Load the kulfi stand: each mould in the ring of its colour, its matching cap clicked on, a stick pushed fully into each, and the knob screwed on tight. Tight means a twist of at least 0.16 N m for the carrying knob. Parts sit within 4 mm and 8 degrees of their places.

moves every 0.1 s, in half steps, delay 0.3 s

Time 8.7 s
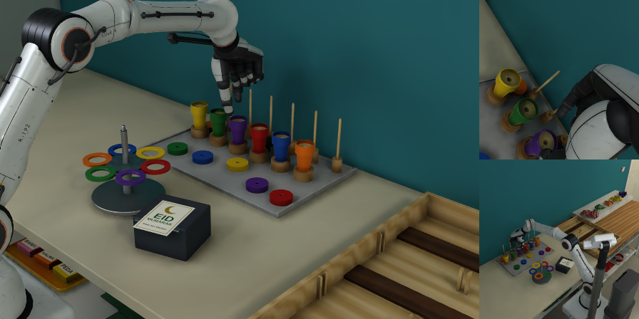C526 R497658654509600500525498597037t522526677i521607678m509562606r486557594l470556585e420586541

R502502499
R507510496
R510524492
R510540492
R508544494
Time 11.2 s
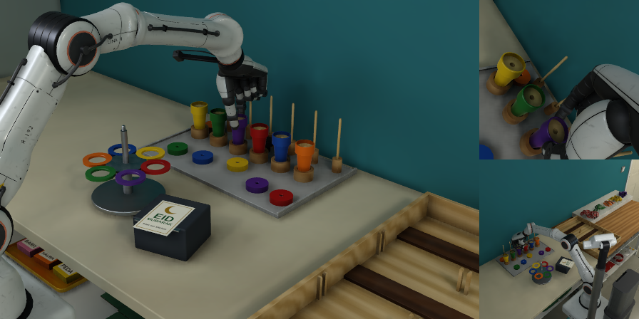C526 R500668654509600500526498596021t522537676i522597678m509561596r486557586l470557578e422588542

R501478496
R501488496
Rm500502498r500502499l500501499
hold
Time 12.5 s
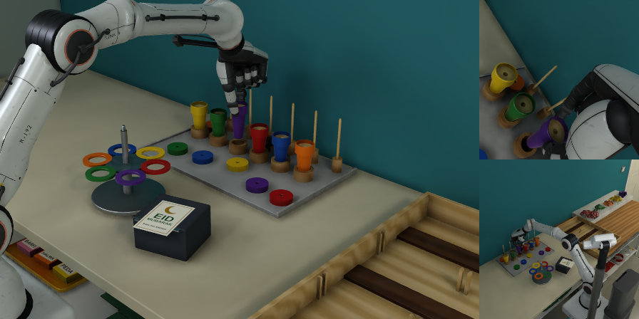C526 R500659653509600500526498596022t522537676i521597677m509564589r485561579l469560572e422587541

R478476474500490500500
R462478453500484500500
R451478434502480500500
R442478419500476500500
R438478412500472502500
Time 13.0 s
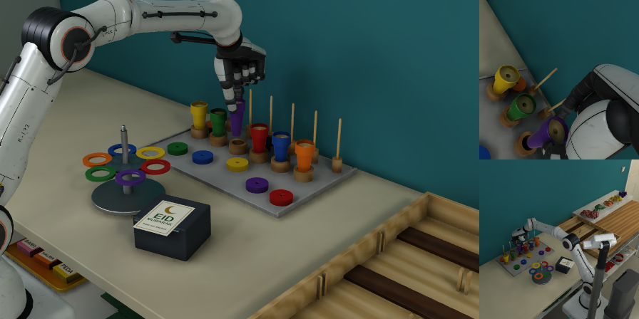C526 R497656650509600501521498598022t522537676i521597677m509564589r485561579l469560572e418582535

R437476414500472502500
R437478416497472503500
R437478416497472503500
R438480418497472503500
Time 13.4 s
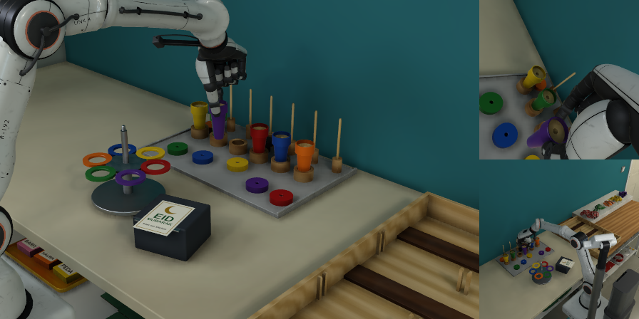C526 R486652635510599503506496600022t522537676i521597677m509564589r485561579l469560572e410575524

R441478423497474503500
R439478423495472503500
R438478420495472503500
R439478416497472505500
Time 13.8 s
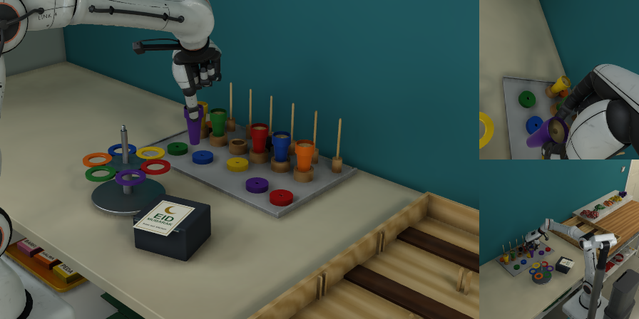C526 R472648618510599506485496599022t522537676i521597677m509564589r485561579l469560572e399569511

R439478415497474505500
R439480416495474503500
R438482418495472503500t500516496
R446488429495476503500
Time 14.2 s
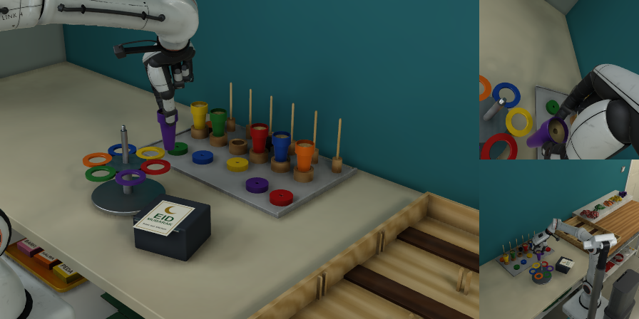C526 R458643601508599507465496594022t522537676i521597677m509564589r485561579l469560572e389566501

R456494444495480505500
R473504468495488505500
R488512489497494503500
R497510497
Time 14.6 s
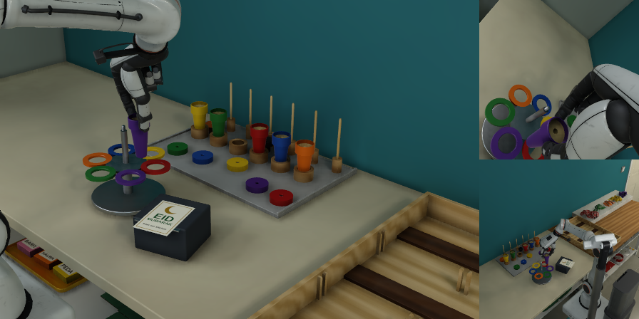C526 R445640584508599509448497585022t521537676i521597677m509564589r485561579l469560572e377566492

hold
R500498498498500501500
hold
R500500500
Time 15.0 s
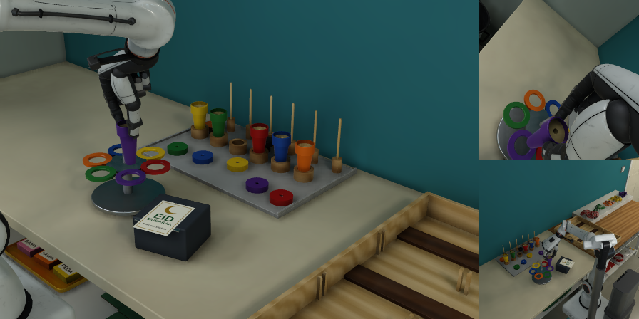C526 R441642580506600508443497582022t521537676i521597677m509564589r485561579l469560572e375567491

R500510498
R499520496501500502500
R500538494
R502554492
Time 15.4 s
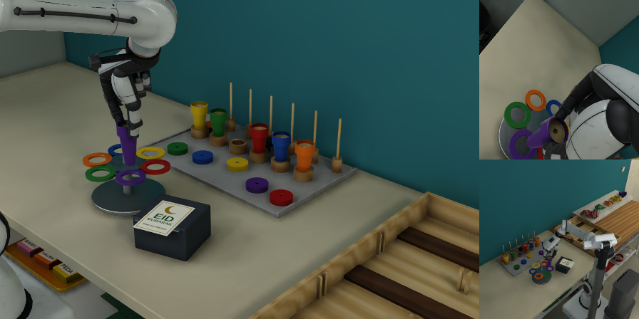C526 R441642580505600507443497582022t521537676i521597677m509564589r485561579l469560572e375567491

R501564496
R501564502
R501558502
R502550500
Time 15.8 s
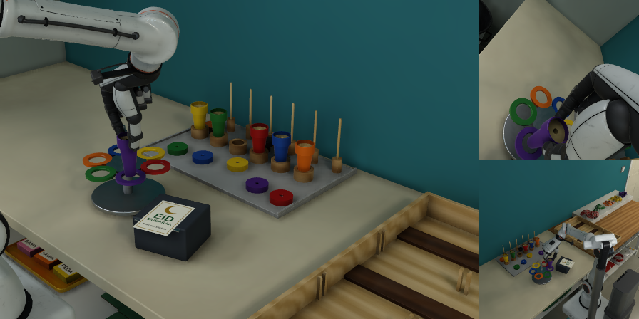C526 R441650579504600507443496582022t521537676i521597677m509564589r485561579l469560572e377567492

R500536498
R500522498
R500510498
hold
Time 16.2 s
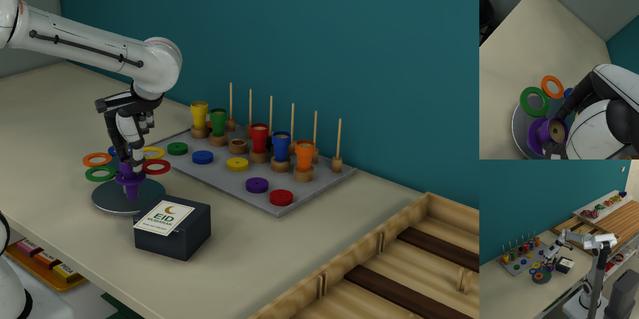C526 R441663579504600507443496582022t521537676i521597677m509564589r485561579l469560572e380566495

hold
Rt500512497i502487497
Rt500504499i501496499
Rt500499500i500501500
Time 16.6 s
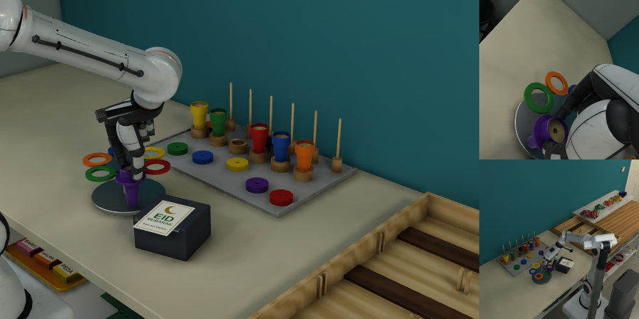C526 R441667579504600508443496582022t521537676i521597678m509564589r485561579l469560572e381566495

Rt500499500i500501500
Rt500498500i500502500
Rt500498500i500502500
Rt500496500i500504500
hold
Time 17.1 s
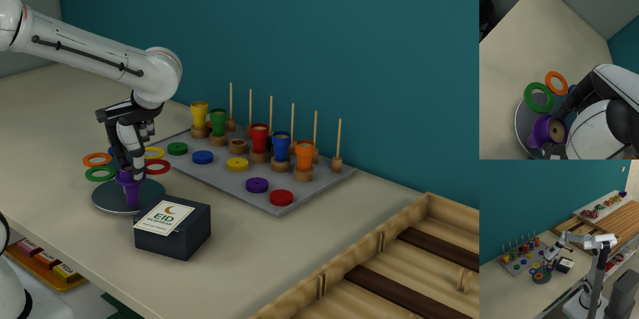C526 R441667579504600508443496582026t522535676i522600678m509564589r485561579l469560572e381566495

Rt500496500i500501500m500498507r500499502l500500503
Rm500499508r500497509l501497507
Rt500498500i500500501m500499508r500498506l502495507
Ri500501500m500500509r500498509l501497507
Rm500499508r500499507l500500504
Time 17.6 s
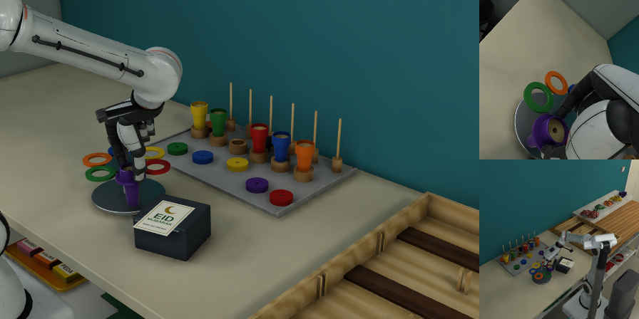C526 R441667579504600508443496582031t521531676i522603678m509563592r485560581l468560574e381566495

Rm500500503l500501504
Rm500500503l501500502
hold
Rl501499501
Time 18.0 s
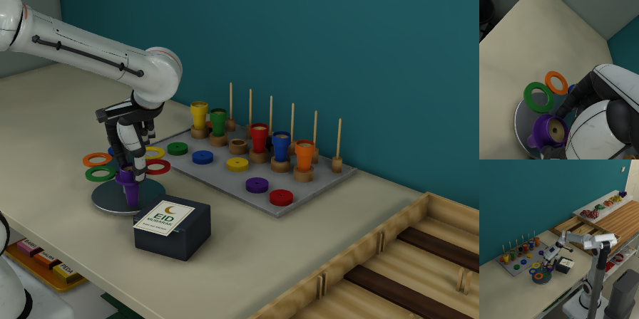C526 R441667579504600508443496582032t521530676i522604678m509562603r486557593l469556583e381566495

Rr500500501
R500500500
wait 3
R500490498
R500476498
R500450498
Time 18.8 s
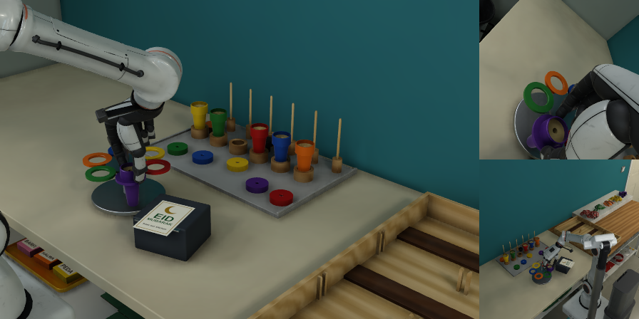C526 R441667579504600508443496582032t521530676i522604678m509562605r486557594l470555584e381566495

R498430500
R497412503
R498406510500502500500
R513414532500510500500
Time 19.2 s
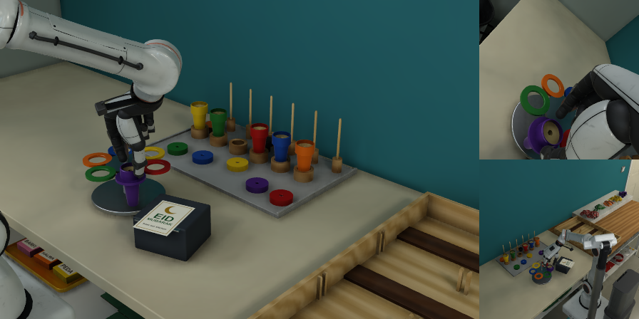C526 R441661579505600508443496582032t521530676i522604678m509562605r486557594l470555585e379566494

R529432559500516500500
R542468579500520500500
R548496588500524498500
R549514591501524496500
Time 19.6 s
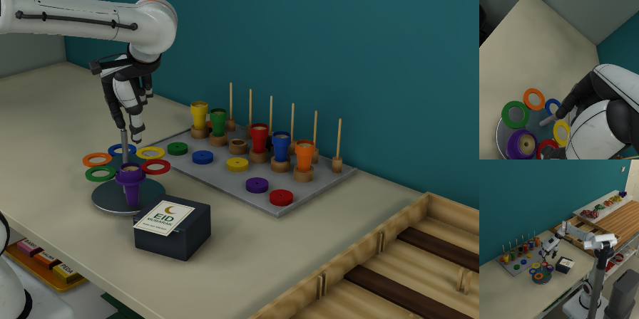C526 R442642582506600508446496584032t521530676i522604678m509562605r486557594l470555585e376567492

R549522593503524495500
R545524592505526495500
R543522591505526495500
R543522593504524493500
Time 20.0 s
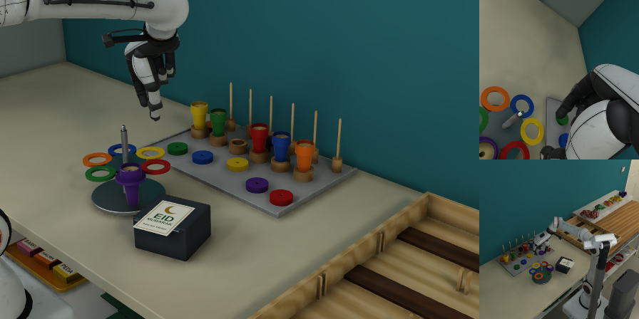C526 R454639603507600505463498593032t521530676i522604678m509562605r486557594l470555585e390566503

R544524596504524493500
R548522597506524493500
R552522598506524493500
R550524595506524493500
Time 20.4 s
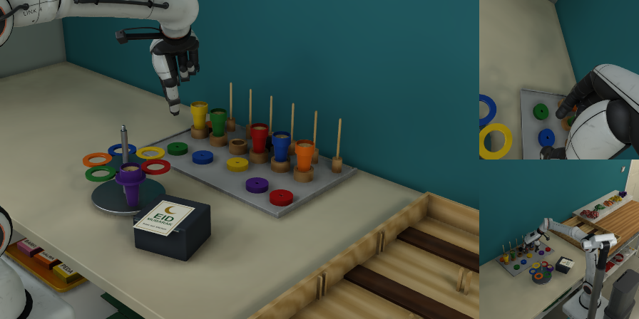C526 R464645623510599502481500598032t521530676i522604678m509562605r486557594l470555585e400569515

R549528593504526493500
R548526588504526493500
R544522585506522493500
R539522576505520495500
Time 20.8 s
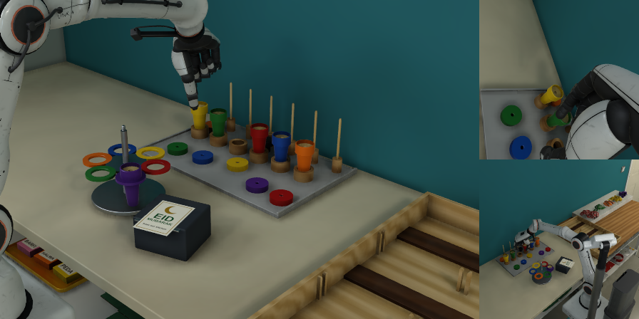C526 R475650644513599501499499600032t521530676i522604678m509562605r486557594l470555585e409576530

R529522563503516495500
R515522537503510495500
R505518514
R502510500
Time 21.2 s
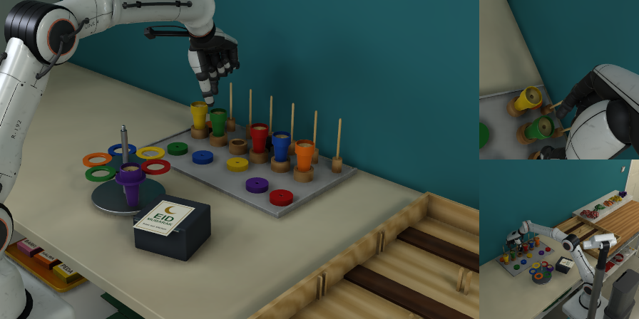C526 R484655660515599499514499599032t521530676i522604678m509562605r486557594l470555585e414584541

hold
hold
hold
R500508498t500496500i500503500
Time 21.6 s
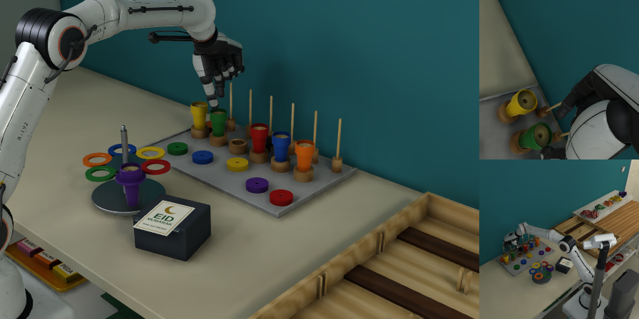C526 R486659665516599499519498598032t521530676i522604678m509562605r486557594l470555585e416587545

R500520500
R498534500
R498540500
R498534500
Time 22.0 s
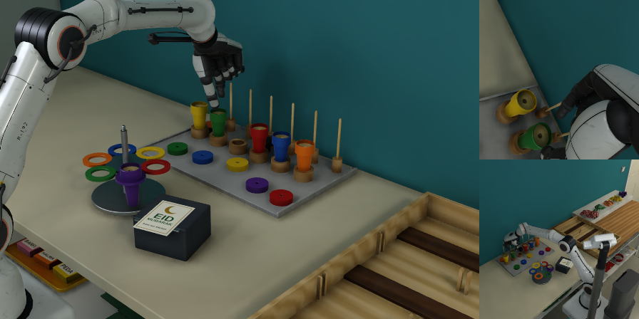C526 R487659665517599500519497598033t521529676i522604678m509562605r486557594l470555585e416587545

R500522498
R500508498
hold
hold
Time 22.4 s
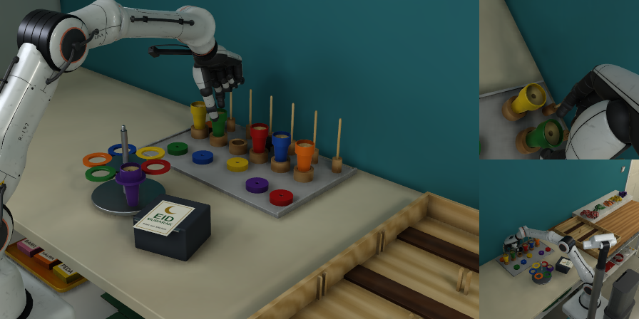C526 R486668666517599499519497598037t521526676i522607678m509562605r486557594l470555585e417588546

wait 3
R501498496
hold
R499496496
hold
hold
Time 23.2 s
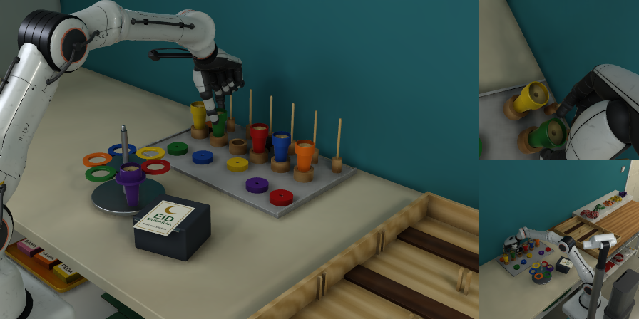C526 R487669666517599499519497598037t521526676i522607678m509562605r486557594l470555585e417588546

Rt500506500i500495500
Rt500511500i500490500
R500498498t500511500i500489500
Rt500502500i500499500r500500499
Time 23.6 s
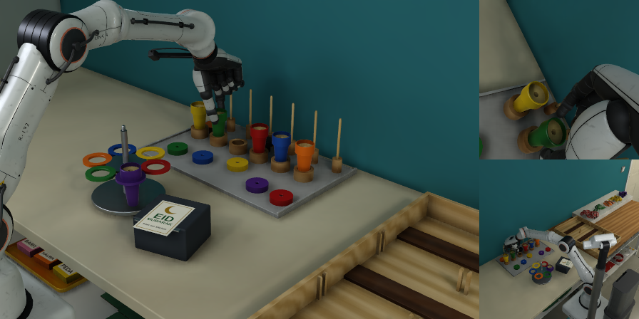C526 R486669666517599500519497598037t521526676i522607678m509562605r486557594l470555585e416588546

Rt501506499i501495499m500500498r500500497l500501498
Rt501512497i501488497m500499495r500500496l501501496
Rt501517496i501484496r500500496
Rt501515497m500500495r500500496l501501496
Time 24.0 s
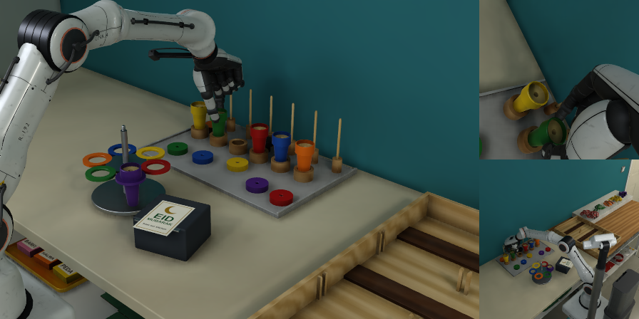C526 R487669666517599499519497598025t521535676i522599678m509562605r486557594l470555584e416588546

R500492498t501515497i502485497m500500495r500500496l501501497
R500484498r500501496l501501497
R500470498m500500496r500501496l500501497
R499456498m500500496r500501496l500501497
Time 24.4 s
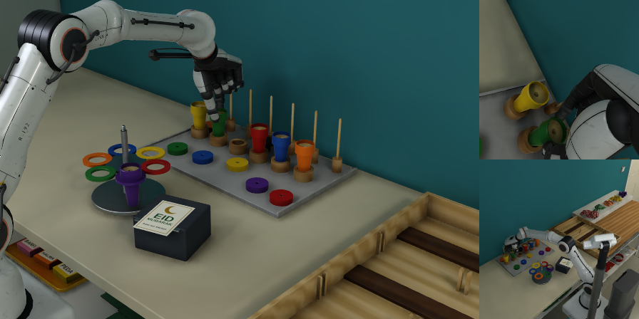C526 R487669666517599499519497598021t522537676i521597677m509562599r486557589l470557580e417588546

R499454498
R500466498m500501496r500501496l500501497
R501478496
R501490496
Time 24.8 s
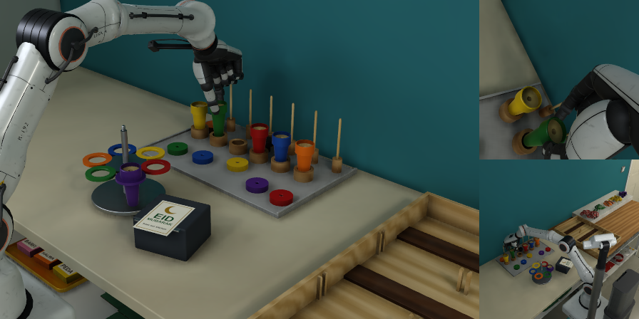C526 R486661666517599500519497598021t522537676i522597678m509562593r486558584l469558575e416587545

Rm500501498r499502498l500501499
hold
hold
R499484498
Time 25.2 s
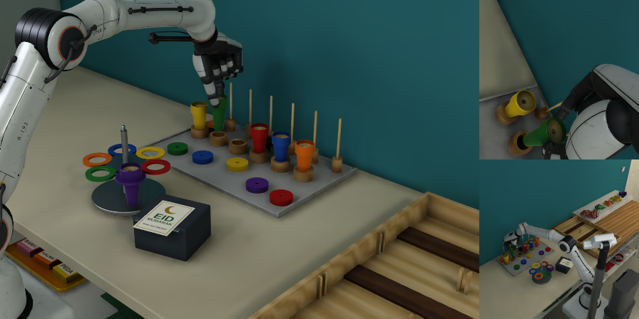C526 R487659666517599500519497598021t522537676i522597678m509563590r486559581l469559573e416587545

R497470495
R490452483500496500500
R478444466500490500500
R462446439500480500500
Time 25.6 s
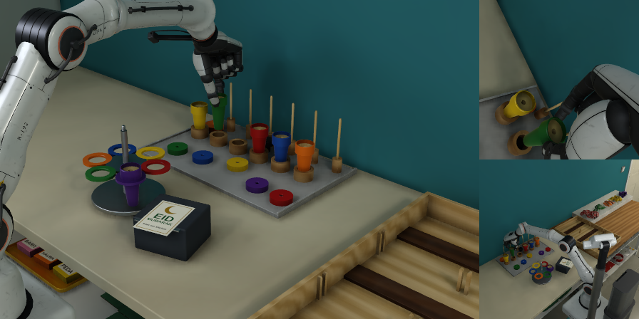C526 R487656666517599500519497598022t522537676i522597678m509564589r485560580l469560573e416587545

R446454418500474500500
R440458413500472500500
R439460416498472501500
R440462417497472503500
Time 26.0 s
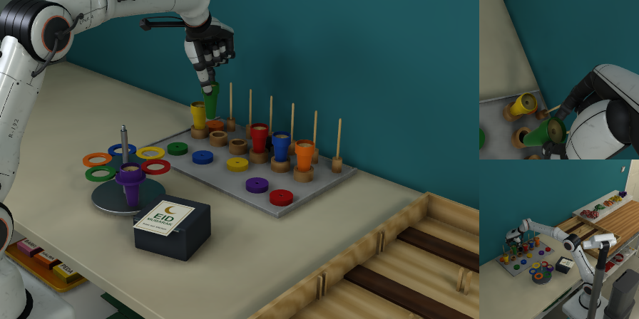C526 R480646656518598502508497600022t522538676i522597678m509564589r485560580l469560573e412581538

R440464417497470503500
R442468417497470503500
R442470417497472503500
R441468415495472503500
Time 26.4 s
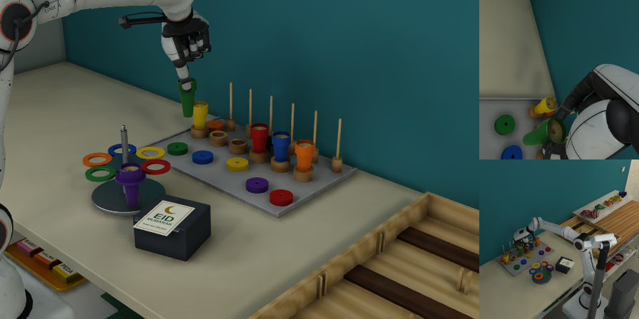C526 R467638639518598507487496599022t522538676i522597678m509564589r485560580l469560573e402571521

R437464414495470503500t500515496r500501499
R437462414495470503500
R441462415495472505500
R442462419495472505500
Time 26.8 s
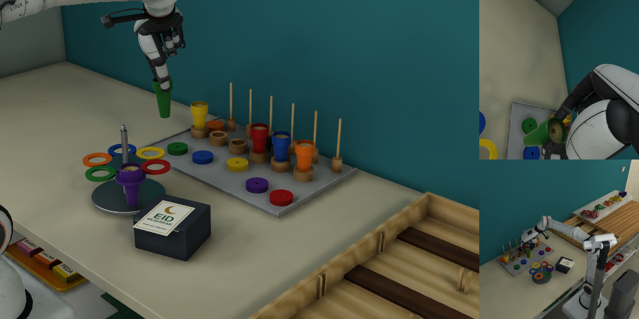C526 R454631621517598510465496594022t522538676i522597678m509564589r485560580l469560573e392567507

R443464422495470503500
R442464419495470503500
R442470417495472503500
R447498425495474505500
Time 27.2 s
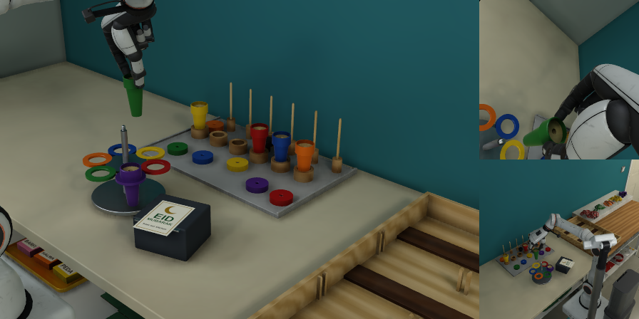C526 R440623604515598513446497584021t521538676i522597678m509564589r486561579l469560572e382566495

R456530435495478505500
R470558457495486503500
R483572477495494503500
R494574492
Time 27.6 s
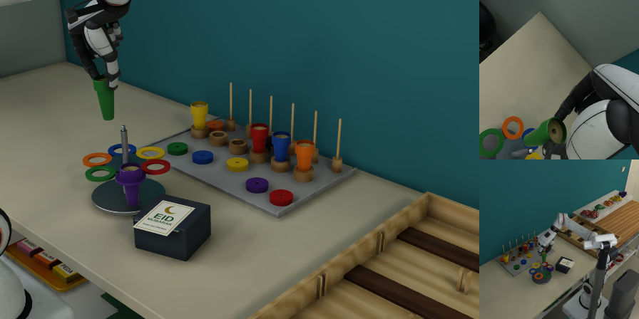C526 R427620587512598516430497571021t521538676i522597678m509564589r486561579l469560572e372567486

R499564498
R500548498
R500532498
R500514498
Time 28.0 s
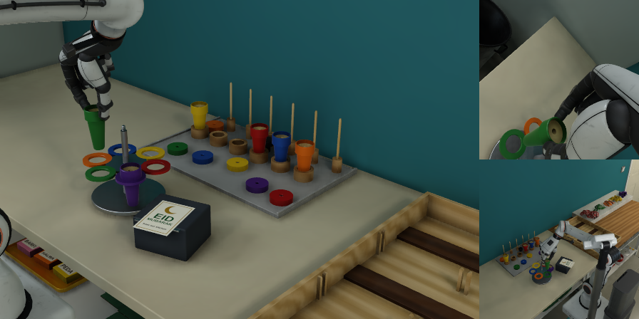C526 R424635583510598515427497568021t521538676i522597678m509564589r486561579l469560572e369568484

hold
hold
R500508500
R500520500502498500500
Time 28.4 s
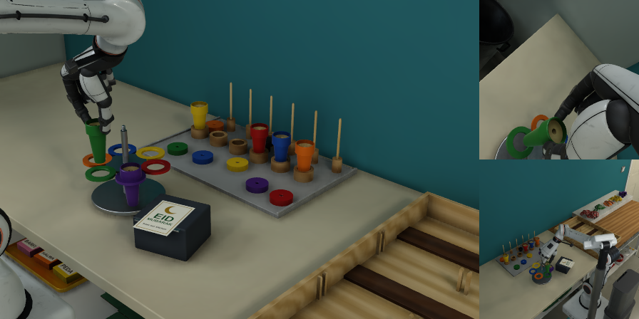C526 R424641583510598514427497568021t521538676i522597678m509564589r486561579l469560572e369568484

R500538498
R500554498501500502500
R500566498
R500568498
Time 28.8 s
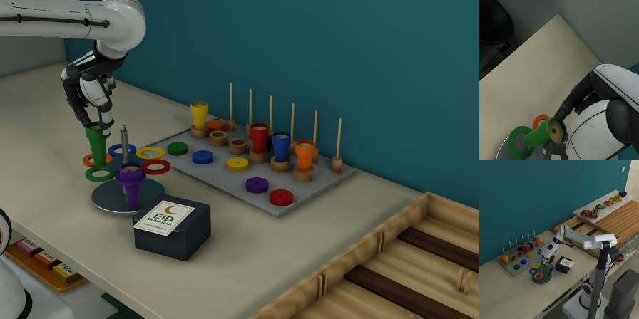C526 R424644583509598515426497567021t521538676i522597678m509564589r486561579l469560572e370568484

R498558500
R498546500
R500532498
R500520498
